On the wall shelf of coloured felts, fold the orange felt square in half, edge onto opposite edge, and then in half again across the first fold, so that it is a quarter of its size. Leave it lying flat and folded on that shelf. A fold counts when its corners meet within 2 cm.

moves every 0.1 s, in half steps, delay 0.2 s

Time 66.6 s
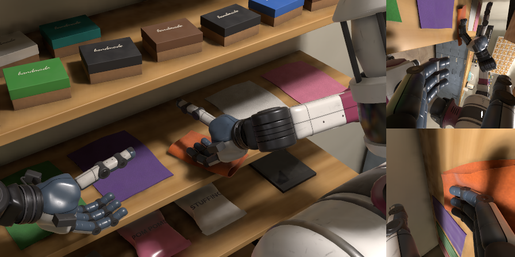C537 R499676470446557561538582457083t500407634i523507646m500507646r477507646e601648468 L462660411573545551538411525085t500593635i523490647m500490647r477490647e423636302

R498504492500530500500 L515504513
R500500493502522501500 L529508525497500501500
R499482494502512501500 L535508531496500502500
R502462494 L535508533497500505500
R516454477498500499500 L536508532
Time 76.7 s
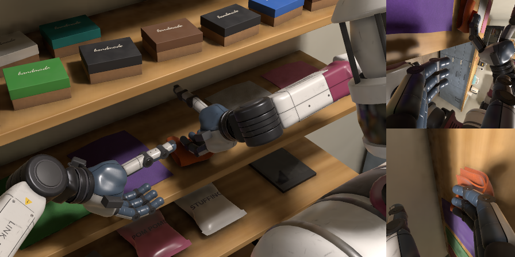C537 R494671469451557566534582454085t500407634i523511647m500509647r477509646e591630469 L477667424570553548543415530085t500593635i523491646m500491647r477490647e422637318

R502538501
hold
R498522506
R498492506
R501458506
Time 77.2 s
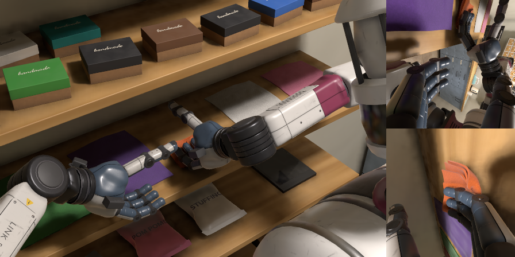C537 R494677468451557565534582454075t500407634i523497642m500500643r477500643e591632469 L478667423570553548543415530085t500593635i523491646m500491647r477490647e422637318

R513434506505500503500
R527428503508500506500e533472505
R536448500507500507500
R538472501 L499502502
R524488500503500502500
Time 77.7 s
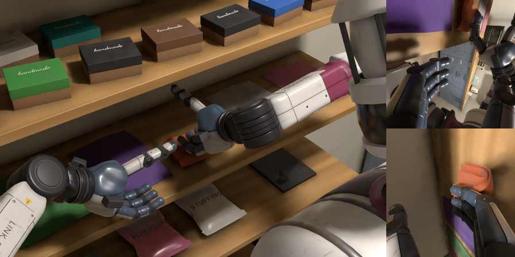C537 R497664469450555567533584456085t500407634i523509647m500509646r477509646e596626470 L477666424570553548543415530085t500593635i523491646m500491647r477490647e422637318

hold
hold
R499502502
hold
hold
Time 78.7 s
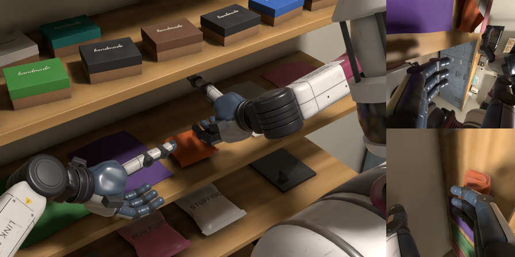C537 R505657465450555567532584456085t500407634i523509647m500509646r477509646e600623470 L477667424570553548543415530085t500593635i523491646m500491647r477490647e422637318

R531510454495500497500
R526508462495500497500
R521506473
R510504485
R502502497498500499500
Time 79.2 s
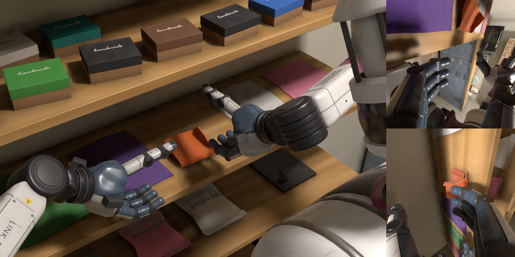C537 R512659454451558565535581453085t500407634i523509647m500509646r477509646e599622470 L477667424570553548543415530085t500593635i523491646m500491647r477490647e422637318

hold
R500500500
Re497510501
Re497532501
Re496554499
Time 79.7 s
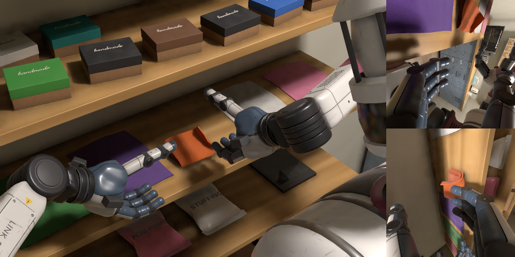C537 R513659454451559565535581453085t500407634i523509647m500509646r477509646e599623470 L477667424570553548543415530085t500593635i523491646m500491647r477490647e422637318

Re494564498
Re492568497
Re490564493
hold
R500500500
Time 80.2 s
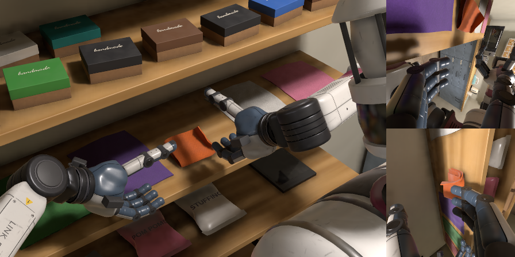C537 R513659454451559564536581453085t500407634i523509647m500509646r477509646e598639470 L477667424570553548543415530085t500593635i523491646m500491647r477490647e422637318

hold
hold
R489500509502486501500
R480498515504470505500
R478496519506464506500e565508500
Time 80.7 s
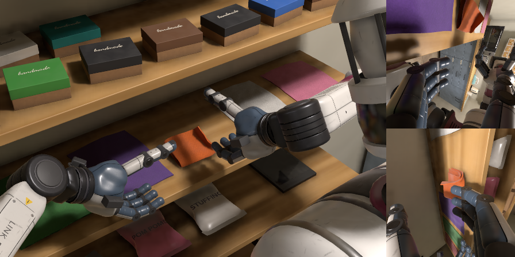C537 R511659454449559563537581454085t500407634i523509647m500509646r477509646e600640470 L477667424570553548543415530085t500593635i523491646m500491647r477490647e422637318

R476494518506462506500
R473496518506460506500
R473496518503460507500
R476496518503460507500
R474496517503460507500
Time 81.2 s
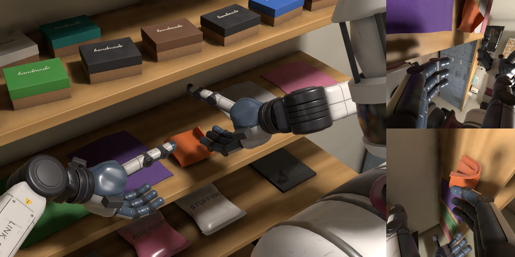C537 R504658459428553544545585472085t500407634i523509647m500509646r477509646e616640470 L477667424570553548543415530085t500593635i523491646m500491647r477490647e422637318

R476498515503460507500
R477498513501460506500
R478500512501460506500
R478500512499462504500e513490499
R477500513499462504500
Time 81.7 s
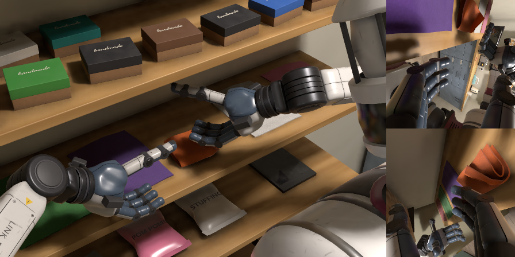C537 R498658462415549517548587491085t500407634i523509647m500509646r477509646e624638468 L477667424570553548543415530085t500593635i523491646m500491647r477490647e422637318

R477500513499460504500
R477500513499462504500
R477500513499464504500e476514503
R475504512501462503500
R475506512502464501500
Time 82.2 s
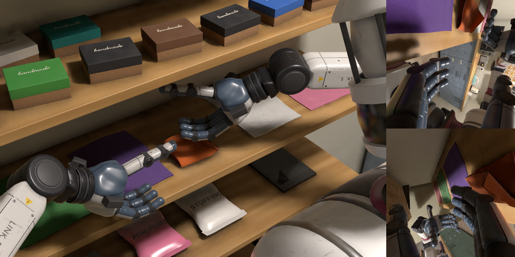C537 R491658465412546487546589507085t500407634i523509647m500509646r477509646e622636469 L477667424570553548543415530085t500593635i523491646m500491647r477490647e422637318

R482512509502478494500
R491522506504492486500
R500522507506498484500
R507518514504500486500
R512520518504500491500
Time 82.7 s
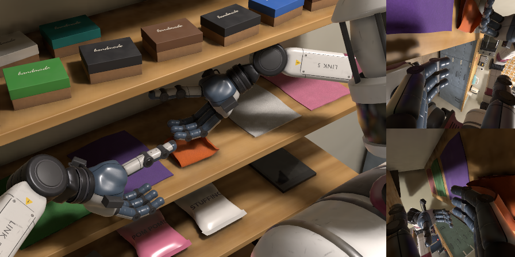C537 R488662467419553473550585517085t500407634i523509647m500509646r477509646e613639470 L477667424570553548543415530085t500593635i523491646m500491647r477490647e422637318

R514518519502500494500
R517520518
R515522520501500498500
R515526517
R513526513
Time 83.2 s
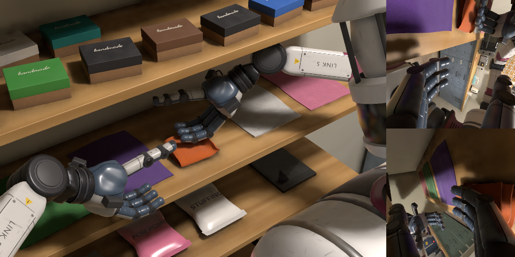C537 R492667472422557474555582518085t500407634i523509647m500509646r477509646e614640470 L477667424570553548543415530085t500593635i523491646m500491647r477490647e422637318

R507516507
R502506504
hold
hold
R504508501
R508516503
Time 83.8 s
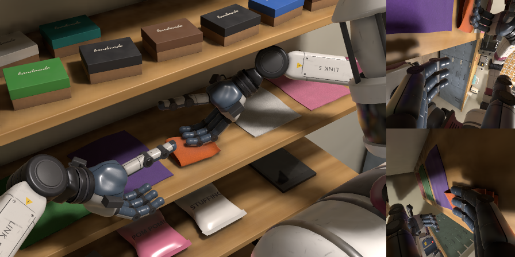C537 R493671474422558474555582518085t500407634i523509647m500509646r477509646e616641469 L477667424570553548543415530085t500593635i523491646m500491647r477490647e422637318

R509522504
R508522506
R507530504
R503538502500500500500
R502536501
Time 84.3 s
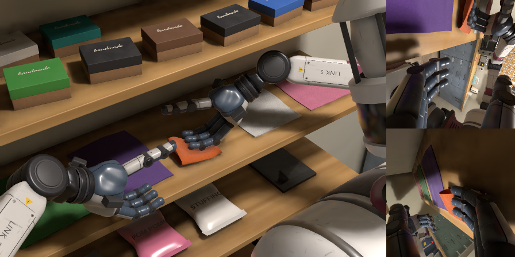C537 R495675474422557474554582518082t500407634i523509647m500506645r477508646e617643469 L477667424570553548543415530085t500593635i523491646m500491647r477490647e422637318

L498502503
hold
hold
hold
hold
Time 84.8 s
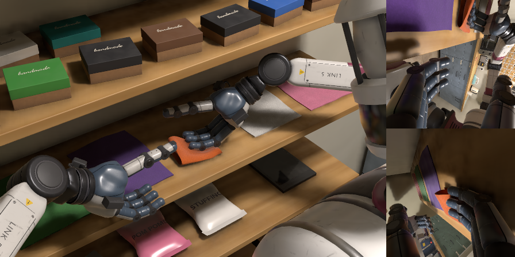C537 R496676475423559475555581519075t500407634i523504645m500500643r477501644e617643469 L477667423570553548543415530085t500593635i523491646m500491647r477490647e422637318

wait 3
R497524501
R497500501
R498472499
R500444500498500506500
R507428497498500511500
R518434488495500518500
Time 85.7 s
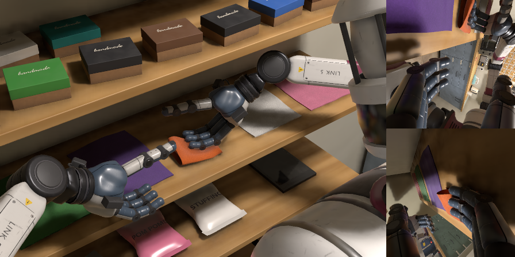C537 R495672475423558474556581518083t500407634i523508646m500507646r477508646e617641469 L477667424570553548543415530085t500593635i523491646m500491647r477490647e422637318

R526450483492500523500
R519472489492500519500
R508490496
hold
hold
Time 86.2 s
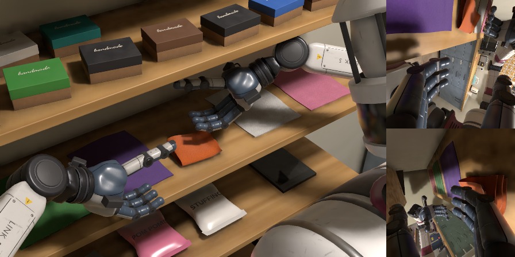C537 R499659472415546472543589514085t500407634i523509647m500509646r477509646e625641468 L477667424570553548543415530085t500593635i523491646m500491647r477490647e422637318

hold
hold
R483504472501490498500
R469510443503482495500
R458520433506482487500
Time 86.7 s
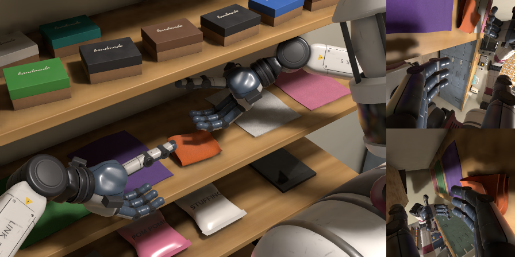C537 R499659472416545472543589514085t500407634i523509647m500509646r477509646e624641468 L477667424570553548543415530085t500593635i523491646m500491647r477490647e422637318

R458530440507486483500
R473540465507492486500
R487550491505496489500
R496556507
R496556507501500498500
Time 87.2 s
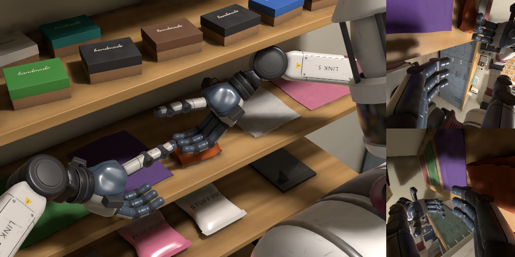C537 R490667458425556464550583525085t500407634i523509647m500509646r477509646e612640470 L477667424570553548543415530085t500593635i523491646m500491647r477490647e422637318

R497552505
R499544502
R500538500
hold
Rr500505502
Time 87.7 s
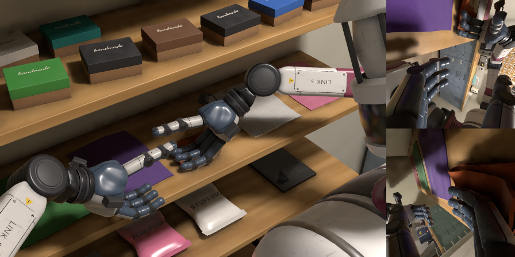C537 R490677459426557465551582526075t500407634i523501644m500499643r477507646e612644469 L478666423570553548543415530085t500593635i523491646m500491647r477490647e422637318

R496522499r500509503
R497496498r500513504
R498464496r500515504
R502436494497500505500r500514504
R510422492496500509500r500499500
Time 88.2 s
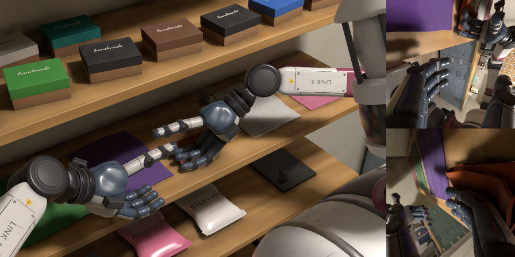C537 R490675459427558465552581526078t500407634i523504645m500502644r477513648e611642470 L477667424570553548543415530085t500593635i523491646m500491647r477490647e422637318

R529444503494500508500r500492498
R547474520497500505500r500490497
R556496531r500493498
R553510528501498498500
R531530518502498494500
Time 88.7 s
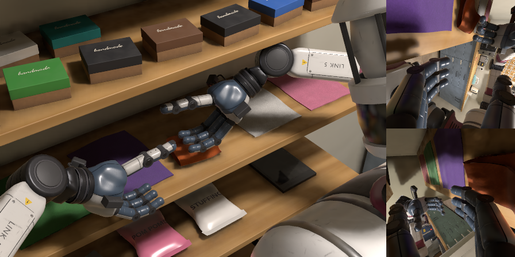C537 R497662461424554464548584524085t500407634i523509647m500509646r477512648e621639469 L477667424570553548543415530085t500593635i523491646m500491647r477490647e422637318

R507548512503500492500e499518497
R494558508
R494558508
R498554503
R499548502
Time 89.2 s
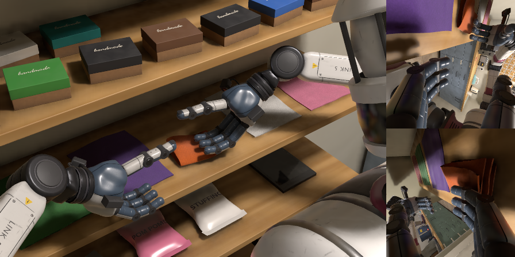C537 R502673465426557464551582525085t500407634i523509647m500509646r477510647e622644468 L477667424570553548543415530085t500593635i523491646m500491647r477490647e422637318

R498544499499500497500
hold
Rr500505501
R492526497r500509502
R493498496r500512503
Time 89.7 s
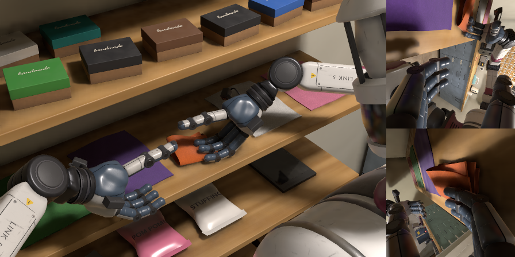C537 R503677466426558466552581527073t500407634i523497642m500497642r477506646e623644468 L478667423570553548543415530085t500593635i523491646m500491647r477490647e422637318

R496464495r500513503
R500436493494498506500r500511503
R507422493493502510500r500499500
R512436511492510516500r500494498
R511456534492516519500r500491498
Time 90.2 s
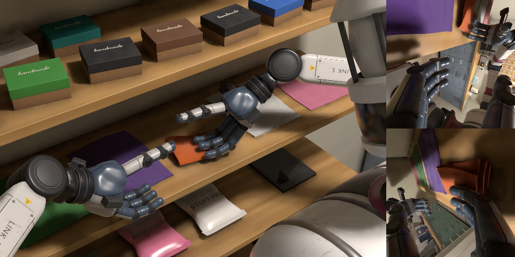C537 R502668465426557464551582525084t500407634i523509646m500508646r477519649e624640468 L477667424570553548543415530085t500593635i523491646m500491647r477490647e422637318

R506478531493512514500
R502492511
hold
hold
R460504495500496500500
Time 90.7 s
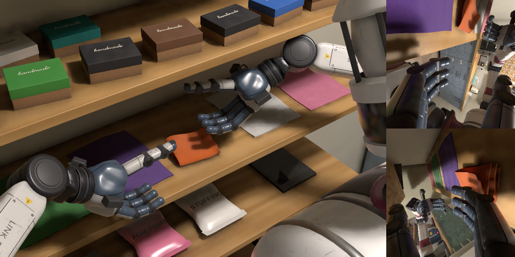C537 R504659470418547468544588517085t500407634i523509647m500509646r477510647e628641467 L477667424570553548543415530085t500593635i523491646m500491647r477490647e422637318

R419508489501490498500
R396518483504486491500
R405528484508488484500
R443538488510494485500
R479546495507498490500
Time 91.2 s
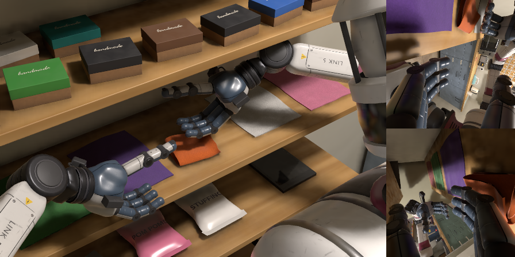C537 R488662467422551463546586522085t500407634i523509647m500509646r477510647e607641470 L477667424570553548543415530085t500593635i523491646m500491647r477490647e422637318

R498552503503500495500
R498556506
R498554503
R499550502
R500542500
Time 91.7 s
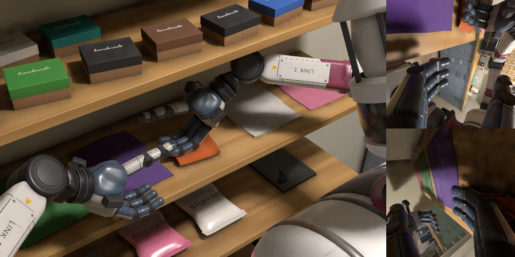C537 R483675467426557463551582526084t500407634i523507646m500508646r477509647e603644469 L477667424570553548543415530085t500593635i523491646m500491647r477490647e422637318

hold
R496534499
hold
hold
hold
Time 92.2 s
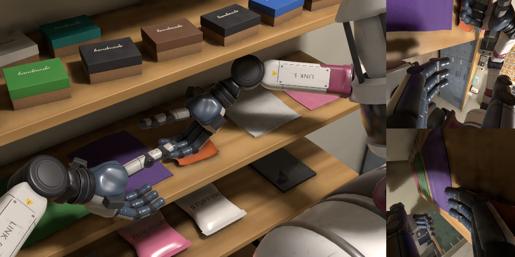C537 R483676467427558465551581527076t500407634i523499643m500500643r477501644e603644469 L478667423570553548543415530085t500593635i523491646m500491647r477490647e422637318

hold
R496526499
R496500499
R497468498
R498440496494500506500
R508424496494500508500
R527444503496500509500
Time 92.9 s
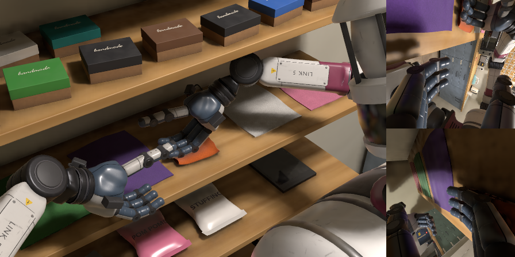C537 R483672467427558464552581526083t500407634i523507646m500507646r477508646e603641470 L477667424570553548543415530085t500593635i523491646m500491647r477490647e422637318

R544474513
R555498518
R555510515501498498500
R533530508502498494500
R509544504503500492500
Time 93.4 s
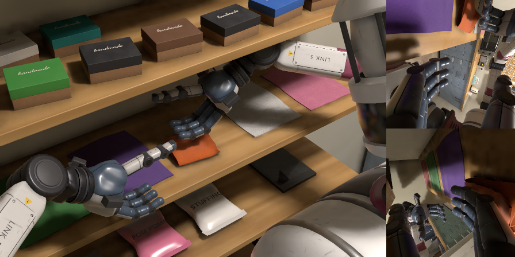C537 R492663469424554463548584524085t500407634i523509647m500509646r477509647e614640470 L477667424570553548543415530085t500593635i523491646m500491647r477490647e422637318

R498554503
R497556505
R498556503e493532496
R499550502e496530495
R500544500
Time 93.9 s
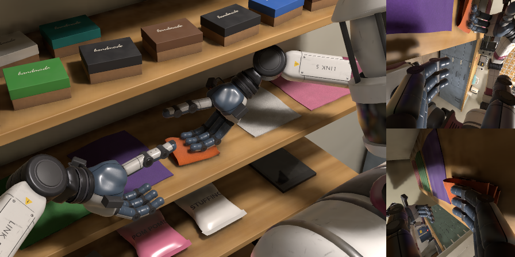C537 R495675470426557464551582526084t500407634i523507646m500509646r477509647e614644469 L477667424570553548543415530085t500593635i523491646m500491647r477490647e422637318

R496540499
hold
hold
R494536498496498502500
hold
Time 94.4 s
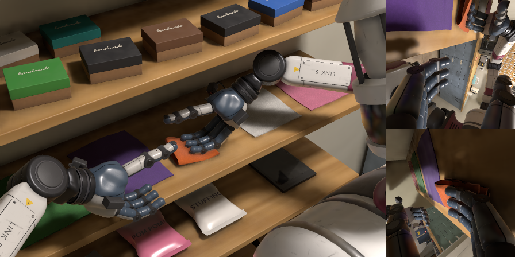C537 R495676471427559465552581527076t500407634i523499643m500501644r477500644e614644469 L478667423570553548543415530085t500593635i523491646m500491647r477490647e422637318

hold
R494528498
R494502498
R495470497
R498440496494500508500
